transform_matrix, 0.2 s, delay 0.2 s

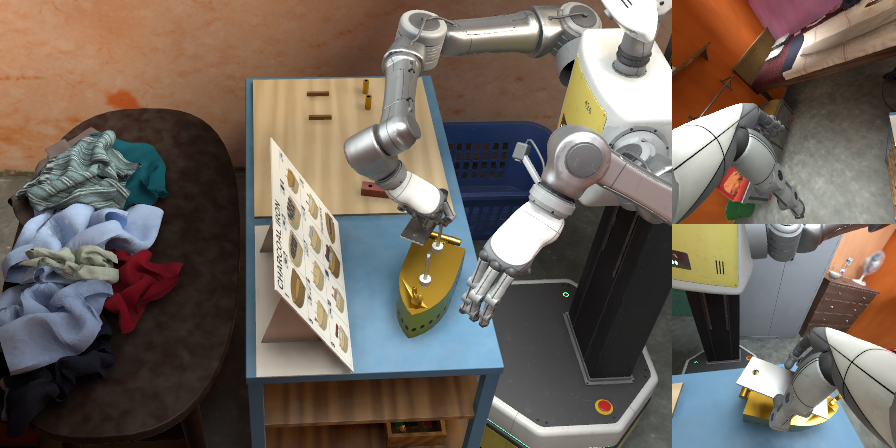R 470 174 187, -17 -26 -95, -83 55 -1, 28, tips 15 20 123, 17 79 124, 7 48 68, -11 46 60. L 460 604 466, 0 0 -100, -77 -64 0, 104, tips 9 10 133, 25 -112 135, 7 -113 135, -11 -113 131. Base. Camera 797 1433 1446, -8 -70 -71, -100 8 3
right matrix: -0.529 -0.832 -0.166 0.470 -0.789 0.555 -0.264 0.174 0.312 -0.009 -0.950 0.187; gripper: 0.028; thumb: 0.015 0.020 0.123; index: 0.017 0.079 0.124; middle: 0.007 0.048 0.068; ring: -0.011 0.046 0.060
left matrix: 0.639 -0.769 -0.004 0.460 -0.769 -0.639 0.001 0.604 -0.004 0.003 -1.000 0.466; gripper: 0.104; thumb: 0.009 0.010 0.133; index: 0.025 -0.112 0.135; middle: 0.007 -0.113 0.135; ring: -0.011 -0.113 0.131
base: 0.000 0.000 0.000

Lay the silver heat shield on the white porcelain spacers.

right matrix: -0.428 -0.894 -0.130 0.452 -0.848 0.447 -0.284 0.206 0.313 -0.011 -0.950 0.186; gripper: 0.012; thumb: 0.017 0.039 0.118; index: 0.019 0.060 0.117
left matrix: 0.639 -0.769 -0.003 0.460 -0.769 -0.639 0.001 0.603 -0.003 0.002 -1.000 0.467
